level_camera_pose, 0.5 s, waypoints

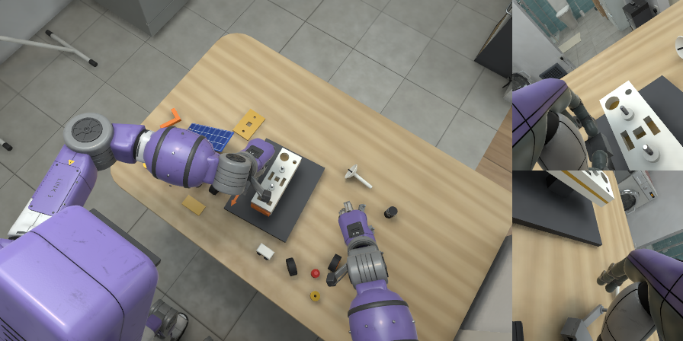R 253 993 198, 36 93 9, -26 0 97, 96, tips 15 -12 123, 23 105 124, 6 104 126, -10 40 66. L 18 950 353, 0 100 1, -49 1 -87, 10, tips 17 -29 107, 18 -63 108, 7 -45 63, -10 -42 56. Base. Camera 1058, 0 94 34, 100 0 0
R563748299536593509474500597096t500500500i500500500m500500500r500500500 L504738338500600501451501413010t500500500i500500500m500500500r500500500 B500500500

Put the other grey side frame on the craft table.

R562744300533594509471501596080t500512501i501489501m500491499r500500499 L507734348497600503447501415000t500495497i501507497
